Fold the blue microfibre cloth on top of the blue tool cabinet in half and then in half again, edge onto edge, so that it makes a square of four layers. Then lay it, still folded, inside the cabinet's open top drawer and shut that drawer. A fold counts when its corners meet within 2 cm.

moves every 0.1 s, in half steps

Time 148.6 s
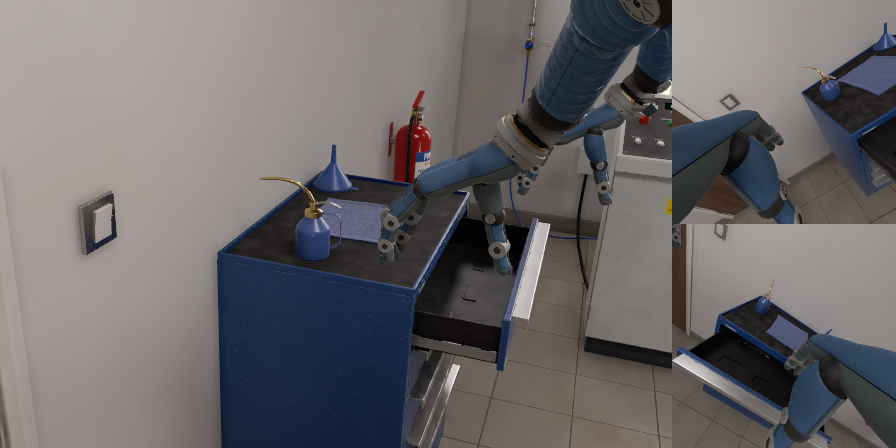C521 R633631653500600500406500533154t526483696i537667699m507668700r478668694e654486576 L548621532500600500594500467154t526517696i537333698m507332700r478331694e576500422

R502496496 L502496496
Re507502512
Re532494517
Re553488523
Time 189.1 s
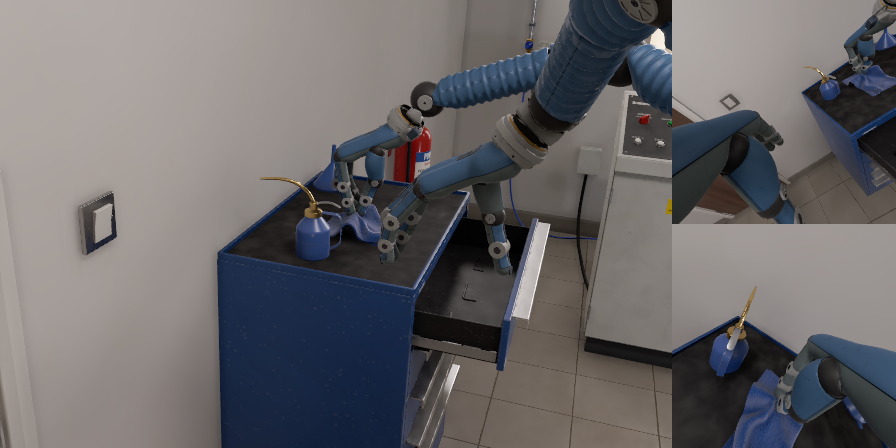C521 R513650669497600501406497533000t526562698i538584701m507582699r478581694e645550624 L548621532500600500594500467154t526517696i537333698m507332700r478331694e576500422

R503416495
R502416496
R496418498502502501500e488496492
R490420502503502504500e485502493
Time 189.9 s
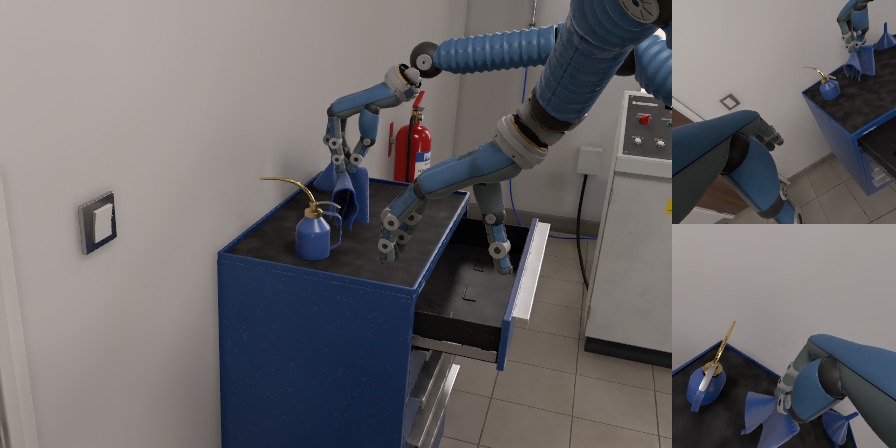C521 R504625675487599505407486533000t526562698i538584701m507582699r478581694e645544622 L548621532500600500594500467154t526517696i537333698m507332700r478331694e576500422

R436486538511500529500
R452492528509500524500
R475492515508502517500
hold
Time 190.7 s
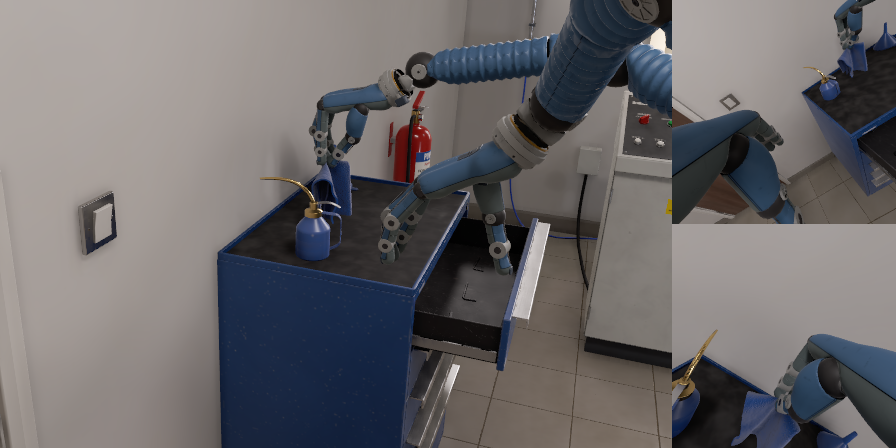C521 R495625680474596510410472533000t526562698i538584701m507582699r478581694e642550622 L548621532500600500594500467154t526517696i537333698m507332700r478331694e576500422

R503496495
hold
R503492493
R503492493
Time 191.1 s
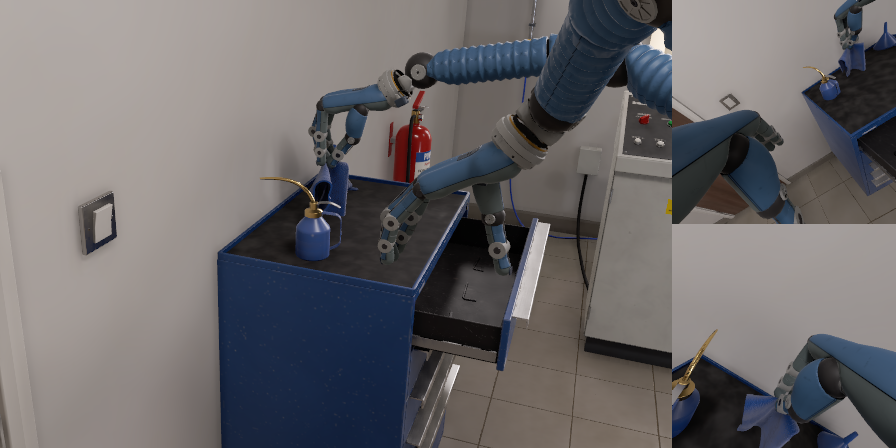C521 R495625680474596510410472533000t526562698i538584701m507582699r478581694e642550622 L548621532500600500594500467154t526517696i537333698m507332700r478331694e576500422

hold
hold
hold
hold
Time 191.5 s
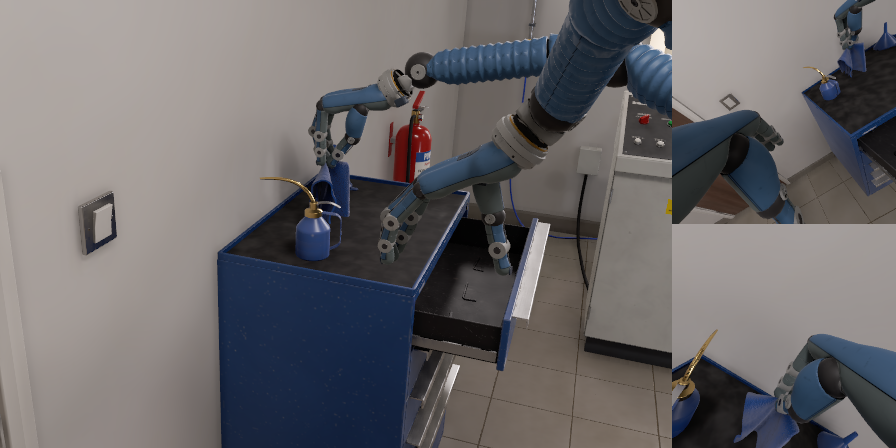C521 R494625680474596510410472533000t526562698i538584701m507582699r478581694e642550622 L548621532500600500594500467154t526517696i537333698m507332700r478331694e576500422

hold
hold
hold
hold
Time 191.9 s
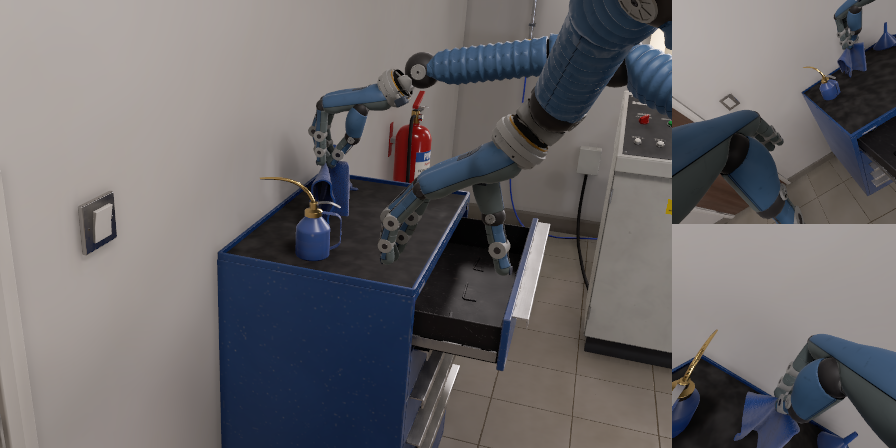C521 R495625680474596510410472533000t526562698i538584701m507582699r478581694e642550622 L548621532500600500594500467154t526517696i537333698m507332700r478331694e576500422

hold
hold
hold
hold
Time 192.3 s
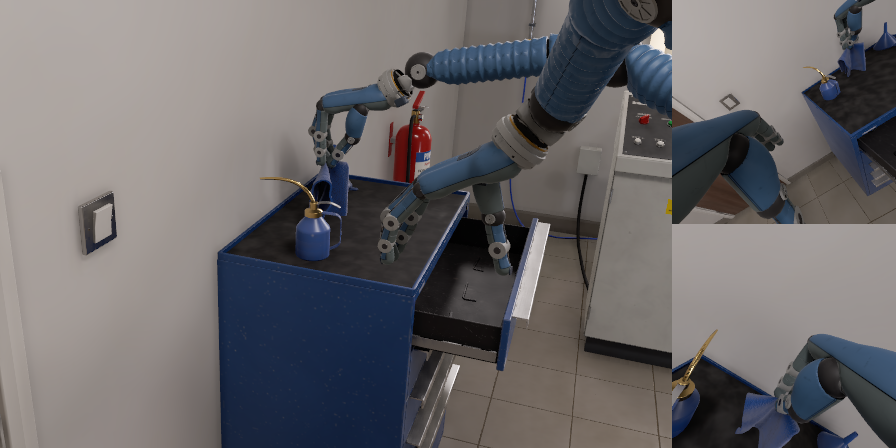C521 R495625680474596510410472533000t526562698i538584701m507582699r478581694e642550622 L548621532500600500594500467154t526517696i537333698m507332700r478331694e576500422

hold
hold
hold
hold
